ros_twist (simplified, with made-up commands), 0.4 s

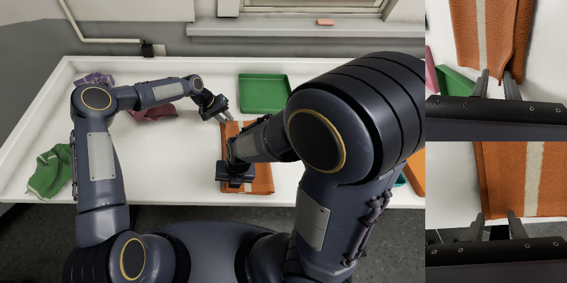R 298 -57 46, 0 7 -100, -4 -100 -7, 40. L 577 -61 42, -2 -62 -79, 3 79 -62, 25. Base. Head 0 56. Camera 44 0 681, 56 0 -83, 0 -100 0

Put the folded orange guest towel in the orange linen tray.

right_twist: {linear: {x: 0.000, y: 0.000, z: 0.000}, angular: {x: 0.00, y: 0.00, z: 0.00}}
right_gripper: {position: 0.040}
left_twist: {linear: {x: 0.000, y: 0.037, z: 0.027}, angular: {x: 0.07, y: -0.01, z: 0.00}}
left_gripper: {position: 0.032}
cmd_vel: {linear: {x: 0.000, y: 0.000}, angular: {z: 0.000}}
head: {pan: 0.00, tilt: 0.00}
